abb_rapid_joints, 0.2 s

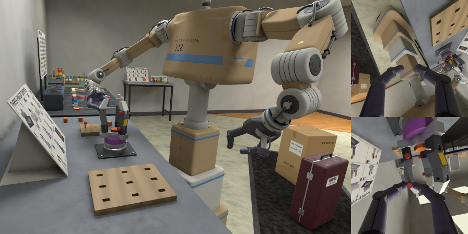R joints 38 50 -67 69 -29 52 -47, 413 -205 189, 21 95 -22, -93 26 25, 10, tips 0 -13 146, 0 14 147. L joints 89 67 -128 71 -62 55 -133, 265 428 188, -19 -67 -72, 74 -57 34, 25, tips 0 21 146, 0 -20 147. Torso joints 665. Base. Camera 822 789 422, -63 -73 -24, -77 64 8
T_ROB_R: MoveAbsJ [38.4,49.5,-66.9,68.6,-29.1,51.5,-46.5], vmax, fine, tool0;
T_ROB_R: g_MoveTo 9.6;
T_ROB_R: Set_thumb [0.0,-12.6,146.3];
T_ROB_R: Set_index [0.0,13.6,146.6];
T_ROB_L: MoveAbsJ [88.9,67.4,-127.7,71.0,-62.1,54.7,-133.0], vmax, fine, tool0;
T_ROB_L: g_MoveTo 24.8;
T_ROB_L: Set_thumb [0.0,21.0,146.4];
T_ROB_L: Set_index [0.0,-20.4,146.7];
Set_torso [665.2];
Set_base [0.0,0.0,0.0];

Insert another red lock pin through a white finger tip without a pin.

T_ROB_R: MoveAbsJ [38.4,49.3,-66.7,68.9,-29.0,50.9,-46.3], vmax, fine, tool0;
T_ROB_R: g_MoveTo 0.0;
T_ROB_R: Set_thumb [0.0,-6.9,144.3];
T_ROB_R: Set_index [0.0,4.3,143.8];
T_ROB_L: Set_index [0.0,-20.3,146.7];
